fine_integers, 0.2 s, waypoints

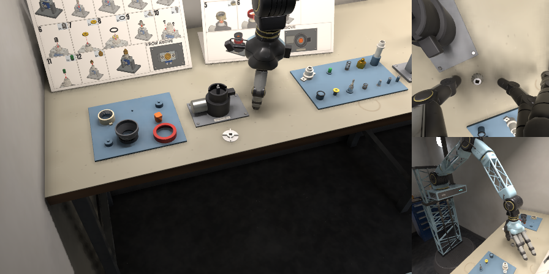R 822 17 26, 6 0 -100, 88 -46 6, 80, tips 0 -54 176, 30 124 157, 0 49 178, -30 124 157. Base. Camera 87 403 693, 66 -20 -73, -30 -95 0
82177,1694,2573,26572,16096,794,7997,0,-5448,17583,3034,12394,15724,0,4879,17777,-3034,12421,15744,0,0,0

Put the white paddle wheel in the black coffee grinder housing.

81037,2790,3441,26323,15865,1147,8617,0,-6078,17726,3034,12324,15781,0,4867,17785,-3034,12454,15713,16,1,3
